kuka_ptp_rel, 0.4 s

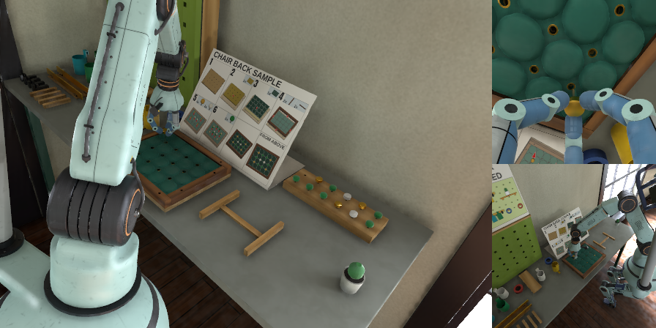R joints -28 20 104 -1 43 -49, 412 242 82, 1 9 -100, 22 97 9, 14, tips 0 -14 146, 13 8 145, -15 8 146. Torso joints 155. Base. Camera -320 -393 678, 73 35 -59, 50 -86 12

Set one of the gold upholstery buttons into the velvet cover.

PTP_REL {A1 -1.05, A2 0.32, A3 -0.25, A4 -3.51, A5 0.49, A6 3.51}
GRIP(0.0)
SET_index({index_x 0.5, index_y 0.4, index_z 1.5})
